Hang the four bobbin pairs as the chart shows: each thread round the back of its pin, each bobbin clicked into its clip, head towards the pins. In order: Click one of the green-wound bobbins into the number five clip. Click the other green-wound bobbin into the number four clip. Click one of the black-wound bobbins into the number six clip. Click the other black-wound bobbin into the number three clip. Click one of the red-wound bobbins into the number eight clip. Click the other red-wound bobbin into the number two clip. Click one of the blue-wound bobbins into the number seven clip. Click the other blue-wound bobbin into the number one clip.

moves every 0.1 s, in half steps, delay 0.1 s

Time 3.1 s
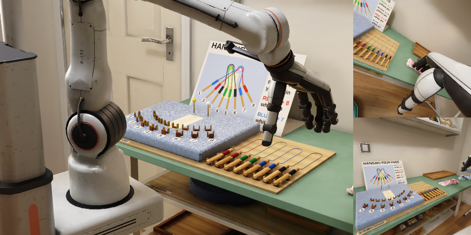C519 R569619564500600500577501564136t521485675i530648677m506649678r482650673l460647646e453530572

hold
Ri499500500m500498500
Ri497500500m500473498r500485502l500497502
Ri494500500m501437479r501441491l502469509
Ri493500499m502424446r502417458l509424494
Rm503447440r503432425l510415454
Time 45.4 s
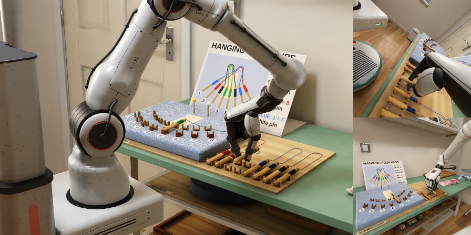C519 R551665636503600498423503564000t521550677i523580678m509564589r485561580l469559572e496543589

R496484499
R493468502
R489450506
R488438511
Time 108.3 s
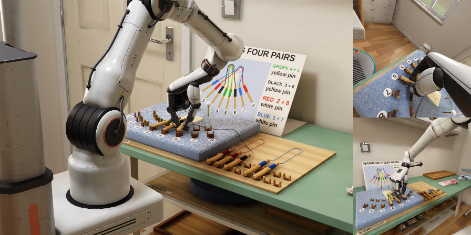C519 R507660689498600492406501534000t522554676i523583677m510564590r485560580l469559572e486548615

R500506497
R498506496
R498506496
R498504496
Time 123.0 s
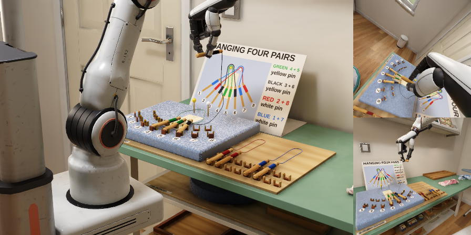C519 R521597693500600499427501568000t521552676i523581678m510564589r485560579l469560572e479538599

R460468550503502500500
R461472551503502500500
R461474551503504500500
R464474551
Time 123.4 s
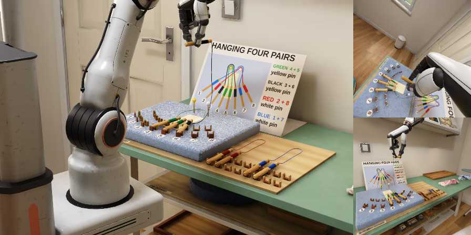C519 R513591703500600499428501570000t521552676i523581678m510564589r485560579l469560572e478539603

R464478554503504500500
R466488558503506500500
R474508557
R487528552503504500500
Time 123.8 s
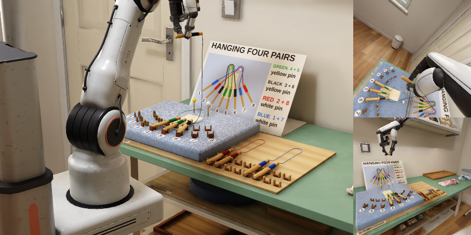C519 R506589716500600499430501572000t521552676i523581678m510564589r485560579l469560572e478543611

R499544547503506500500
R504552541
R510558538503504500500
R512560535503504500500
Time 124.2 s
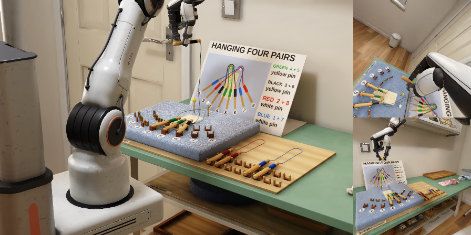C519 R507602727500600499433501574000t521552676i523581678m510564589r485560579l469560572e480547617

R512554526503504500500
R511544518
R508532512t502513496r500501500
R505520507503502500500
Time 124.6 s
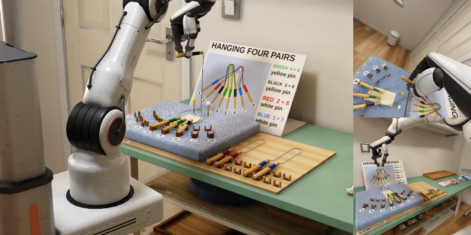C519 R508611731500600499434501575000t521552676i523581678m510564589r486560579l469560572e482551621

R502508501
hold
R501498496501500498500
hold
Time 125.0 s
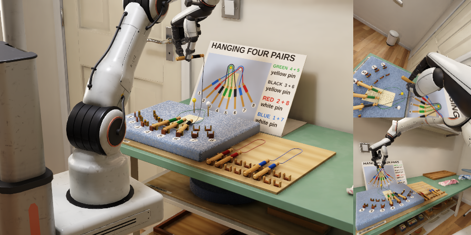C519 R509612732500600500434500576000t521552676i523581678m510564589r486561580l469560572e482551621

hold
hold
R500498497
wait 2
R497504500
R495514503500502500500
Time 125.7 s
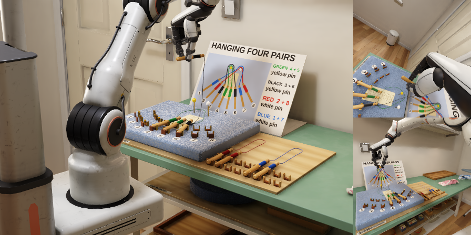C519 R509612732501600500434500576000t521552676i523581678m510564589r486561580l469560572e482551621

R492530509
R488540514500504500500
R483546517500506500500
R479544519
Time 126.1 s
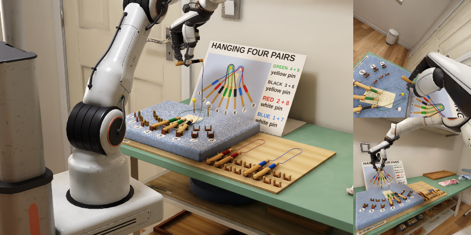C519 R506621735500600499437501577000t521552676i523581678m510564589r486561580l469560572e481552623

R476544519503504500500
R474544520503506500500
R470538516501506498500
R461536514501506498500
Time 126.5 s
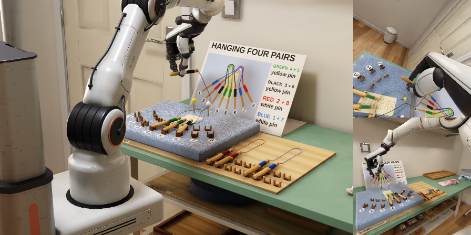C519 R501631740500600499440501580000t521552676i523581678m510564589r486561580l469560572e479553625

R458534509503506500500
R456530502503506500500
R458530490502506501500
R458528482502506501500
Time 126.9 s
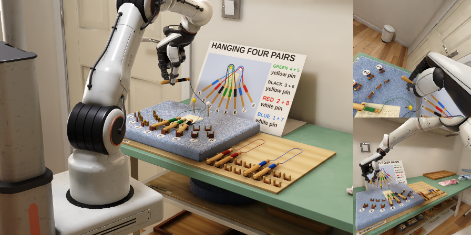C519 R492638741500600499443501582000t521552676i523581678m510564589r486561580l469560572e475550624

R461528472501506498500
R462524464501506498500
R463520460500506500500
R466520460500504500500
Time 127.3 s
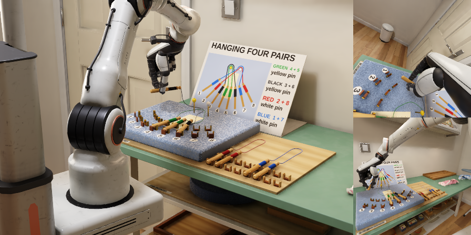C519 R483645734501600499447501585000t521552676i523581678m510564589r486561580l469560572e471545618

R469520457500502500500
R471518454
R482512450
R493510447
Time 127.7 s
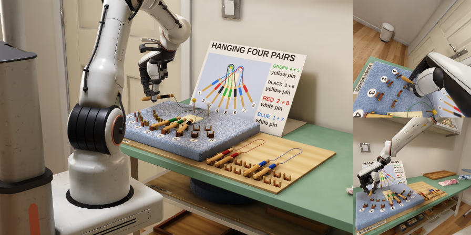C519 R477649725501600500448501586000t521552676i523581678m510564589r486561580l469560572e467540611

R503512444
R509514444
R514516451
R516518461
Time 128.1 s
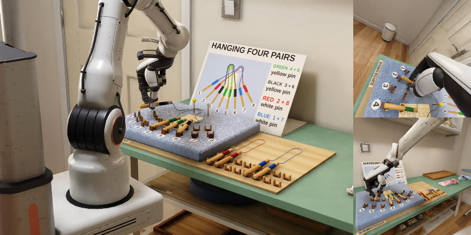C519 R479652714501600500448500586000t521552676i523581678m510564589r486561580l469560572e466537604

R511518472
R509512481
R506504490
hold
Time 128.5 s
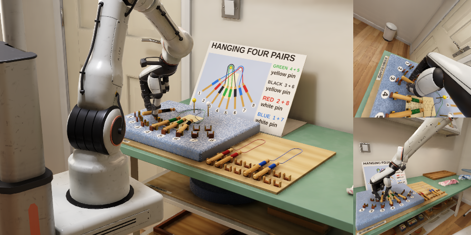C519 R481655710501600500448500586000t521552676i523581678m510564589r486561580l469560572e467537603

hold
hold
R500500497
R498502496501502498500
R500504494503502497500
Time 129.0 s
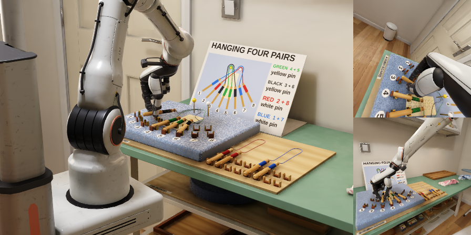C519 R481656710501600499448501586000t521552676i523581678m510564589r486561580l469560572e467537603

R500504494504502495500
R500504494
R498506496501502498500
R500506497
